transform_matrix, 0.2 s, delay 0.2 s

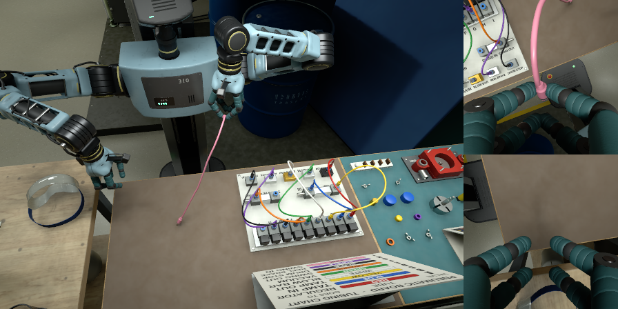R 392 -205 1057, 2 9 -100, 98 -18 0, 18, tips 19 -17 131, 19 17 131, -19 17 131, -19 -17 131. L 306 149 1210, 14 -7 -99, -40 -92 1, 5, tips 18 11 129, 19 -10 130, -19 -5 130, -19 5 129. Base. Camera 853 59 1786, -56 11 -82, 16 99 3
right matrix: 0.178 0.984 0.015 0.392 0.980 -0.179 0.087 -0.205 0.088 -0.001 -0.996 1.057; gripper: 0.018; thumb: 0.019 -0.017 0.131; index: 0.019 0.017 0.131; middle: -0.019 0.017 0.131; ring: -0.019 -0.017 0.131
left matrix: 0.907 -0.399 0.137 0.306 -0.393 -0.917 -0.067 0.149 0.153 0.007 -0.988 1.210; gripper: 0.005; thumb: 0.018 0.011 0.129; index: 0.019 -0.010 0.130; middle: -0.019 -0.005 0.130; ring: -0.019 0.005 0.129
base: 0.000 0.000 0.000

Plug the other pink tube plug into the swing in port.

right matrix: 0.176 0.984 0.016 0.402 0.980 -0.177 0.091 -0.108 0.092 -0.001 -0.996 1.049
left matrix: 0.891 -0.430 0.144 0.293 -0.424 -0.903 -0.070 0.193 0.160 0.001 -0.987 1.209; gripper: 0.000; thumb: 0.018 -0.011 0.118; index: 0.019 0.022 0.109; middle: -0.019 0.026 0.107; ring: -0.019 -0.026 0.107
